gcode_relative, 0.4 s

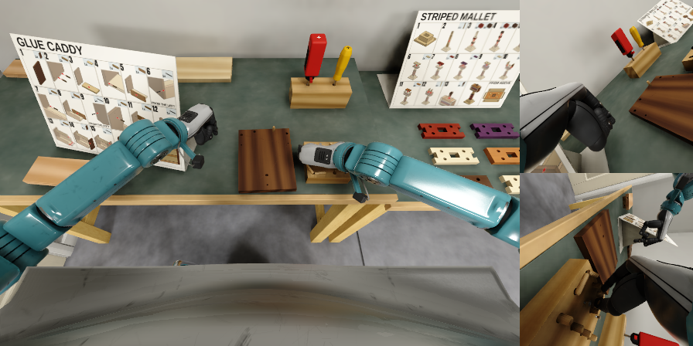R 469 -144 849, 64 -11 -76, 17 99 0, 7, tips 15 31 124, 15 62 125, 6 43 74. L 507 125 894, 28 -19 -94, -89 31 -33, 0, tips 21 -44 80, 18 -47 124, 6 -43 75. Base. Head 0 62. Camera 119 0 1384, 47 0 -88, 0 -100 0

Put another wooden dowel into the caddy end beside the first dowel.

T1 G91 G1 X0.0 Y0.0 Z0.0 A0.0 B0.0 C0.0 S1.5
T1 M100 (thumb) -5.3 5.7 -1.2
T1 M100 (index) 0.5 -0.3 0.1
